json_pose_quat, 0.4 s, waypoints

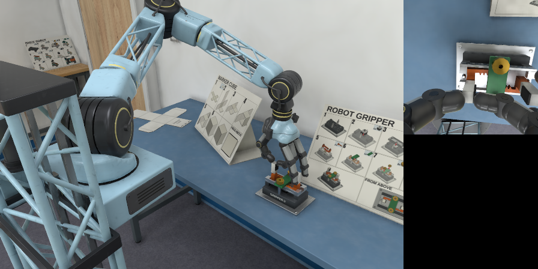R 577 -187 125, 1 8 -100, -13 -99 -8, 10, tips 0 -20 159, 30 95 176, 0 14 160, -30 95 176. Base. Camera -289 -628 717, 67 60 -44, 64 -77 -6
{"arm": {"position": [0.577, -0.187, 0.125], "rotation": [0.039, -0.997, 0.067, -0.004], "gripper": 0.010, "thumb": [0.000, -0.020, 0.159], "index": [0.030, 0.095, 0.176], "middle": [0.000, 0.014, 0.160], "ring": [-0.030, 0.095, 0.176]}, "base": [0.000, 0.000, 0.000]}

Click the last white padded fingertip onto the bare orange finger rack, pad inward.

{"arm": {"position": [0.579, -0.186, 0.117], "rotation": [0.039, -0.997, 0.067, -0.006], "gripper": 0.000, "thumb": [0.000, -0.008, 0.152], "index": [0.030, 0.094, 0.176], "middle": [0.000, -0.002, 0.152]}}
